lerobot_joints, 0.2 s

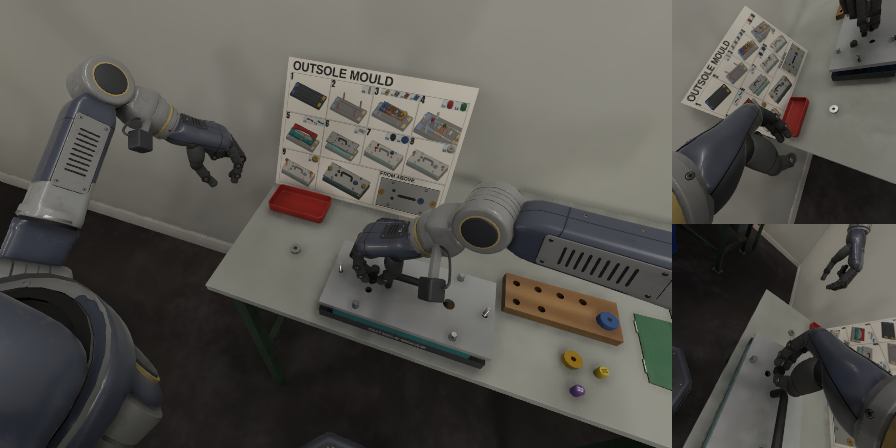R joints 23 89 -101 98 94 -41 -11, 408 69 107, 0 4 -100, 13 99 4, 10, tips 15 33 125, 24 57 126, 6 59 125, -10 42 57, -22 41 52. L joints 71 64 -54 79 84 -92 -47, 486 402 162, 0 -1 -100, -71 71 0, 24, tips 15 -27 125, 23 -66 125, 7 -66 125, -10 -40 66, -21 -39 59. Torso joints 568. Base. Camera 106 29 604, 60 22 -77, 34 -94 0
{"right_j1.pos": 22.9, "right_j2.pos": 88.5, "right_j3.pos": -100.7, "right_j4.pos": 97.8, "right_j5.pos": 94.0, "right_j6.pos": -40.9, "right_j7.pos": -10.9, "right_grip.pos": 11, "right_thumb_x.pos": 14.5, "right_thumb_y.pos": 32.8, "right_thumb_z.pos": 124.8, "right_index_x.pos": 24.3, "right_index_y.pos": 57.3, "right_index_z.pos": 125.7, "right_middle_x.pos": 6.2, "right_middle_y.pos": 59.1, "right_middle_z.pos": 125.2, "right_ring_x.pos": -9.7, "right_ring_y.pos": 42.1, "right_ring_z.pos": 57.3, "right_little_x.pos": -21.9, "right_little_y.pos": 40.9, "right_little_z.pos": 51.7, "left_j1.pos": 71.3, "left_j2.pos": 64.3, "left_j3.pos": -53.8, "left_j4.pos": 79.3, "left_j5.pos": 83.6, "left_j6.pos": -92.0, "left_j7.pos": -46.6, "left_grip.pos": 25, "left_thumb_x.pos": 14.9, "left_thumb_y.pos": -27.3, "left_thumb_z.pos": 124.9, "left_index_x.pos": 23.3, "left_index_y.pos": -65.9, "left_index_z.pos": 125.5, "left_middle_x.pos": 6.5, "left_middle_y.pos": -66.2, "left_middle_z.pos": 125.1, "left_ring_x.pos": -9.7, "left_ring_y.pos": -39.8, "left_ring_z.pos": 65.8, "left_little_x.pos": -21.0, "left_little_y.pos": -39.4, "left_little_z.pos": 59.4, "t1.pos": 568.0, "forward.pos": 0.0, "left.pos": 0.0, "turn_left.pos": 0.0}

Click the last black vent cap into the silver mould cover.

{"right_j1.pos": 22.1, "right_j2.pos": 85.7, "right_j3.pos": -103.8, "right_j4.pos": 96.7, "right_j5.pos": 90.7, "right_j6.pos": -37.6, "right_j7.pos": -10.7, "right_grip.pos": 0, "right_thumb_x.pos": 15.6, "right_thumb_y.pos": 42.2, "right_thumb_z.pos": 122.5, "right_index_x.pos": 23.1, "right_index_y.pos": 52.3, "right_index_z.pos": 124.0, "right_middle_x.pos": 6.5, "right_middle_y.pos": 55.1, "right_middle_z.pos": 123.9, "right_ring_x.pos": -9.7, "right_ring_y.pos": 42.3, "right_ring_z.pos": 57.2, "right_little_x.pos": -21.7, "right_little_y.pos": 40.9, "right_little_z.pos": 51.6, "left_j1.pos": 71.4, "left_j2.pos": 63.8, "left_j3.pos": -54.0, "left_j4.pos": 79.4, "left_j5.pos": 83.3, "left_j6.pos": -91.8, "left_j7.pos": -46.9, "left_grip.pos": 25, "left_thumb_x.pos": 15.2, "left_thumb_y.pos": -26.6, "left_thumb_z.pos": 124.8, "left_index_x.pos": 23.2, "left_index_y.pos": -66.0, "left_index_z.pos": 125.5, "left_middle_x.pos": 6.5, "left_middle_y.pos": -66.3, "left_middle_z.pos": 125.0, "left_ring_x.pos": -9.8, "left_ring_y.pos": -39.9, "left_ring_z.pos": 65.9, "left_little_x.pos": -21.5, "left_little_y.pos": -39.4, "left_little_z.pos": 58.7, "t1.pos": 572.2, "forward.pos": 0.0, "left.pos": 0.0, "turn_left.pos": 0.0}
